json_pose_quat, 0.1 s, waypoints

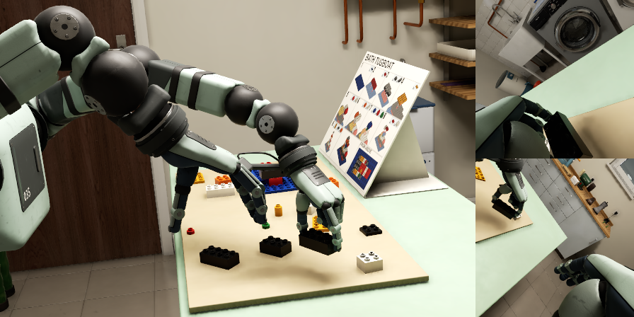R 462 -372 214, 0 0 -100, 98 21 0, 81, tips 13 -10 103, 18 89 104, 3 89 105, -11 90 102. L 615 -132 73, 0 1 -100, -63 78 1, 39, tips 12 -4 105, 12 -75 106, 5 -37 55, -8 -34 50. Base. Camera 496 -1109 490, 0 96 -27, 100 -2 -8
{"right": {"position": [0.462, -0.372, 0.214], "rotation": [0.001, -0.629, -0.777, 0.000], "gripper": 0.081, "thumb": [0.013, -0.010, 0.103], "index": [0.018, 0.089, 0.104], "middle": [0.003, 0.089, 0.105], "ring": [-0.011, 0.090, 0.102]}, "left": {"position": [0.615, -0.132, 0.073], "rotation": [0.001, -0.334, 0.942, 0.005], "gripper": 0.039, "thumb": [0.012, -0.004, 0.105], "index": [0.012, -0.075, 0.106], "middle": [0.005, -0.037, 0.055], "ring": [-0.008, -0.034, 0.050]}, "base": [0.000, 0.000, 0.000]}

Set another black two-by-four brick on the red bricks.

{"right": {"position": [0.463, -0.372, 0.213], "rotation": [0.001, -0.631, -0.776, -0.002]}, "left": {"position": [0.615, -0.133, 0.073], "rotation": [0.000, -0.334, 0.942, 0.004], "gripper": 0.025, "thumb": [0.013, -0.024, 0.104], "index": [0.014, -0.056, 0.105], "middle": [0.005, -0.037, 0.054], "ring": [-0.008, -0.035, 0.049]}}
